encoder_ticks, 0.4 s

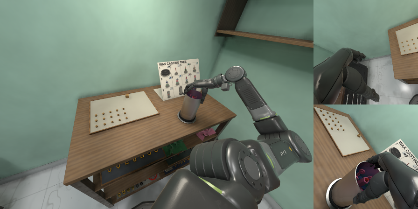R joints 124 127 -89 104 103 -77 -32, 246 -602 182, 18 2 -98, 97 15 18, 95, tips 14 -8 124, 20 104 125, 4 101 126, -12 100 122, -28 97 106. L joints 139 20 -67 88 97 -116 71, 367 50 510, 0 1 -100, -100 0 0, 96, tips 15 12 123, 21 -106 124, 4 -106 125, -13 -107 122, -28 -104 102. Torso joints 250. Head -49 37. Camera 95 -67 530, 48 -60 -64, -75 -66 6
3456,3495,1038,3228,3224,1169,1679,95,14,-8,124,20,104,125,4,101,126,-12,100,122,-28,97,106,3633,2272,1288,3044,3150,728,2852,96,15,12,123,21,-106,124,4,-106,125,-13,-107,122,-28,-104,102,250,1491,2464

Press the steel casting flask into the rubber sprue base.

3452,3491,1053,3230,3227,1160,1688,80,12,22,127,17,89,128,5,84,126,-10,93,123,-28,97,106,3633,2275,1289,3046,3151,727,2853,96,15,12,123,21,-106,124,4,-106,125,-13,-107,122,-28,-104,102,250,1492,2464
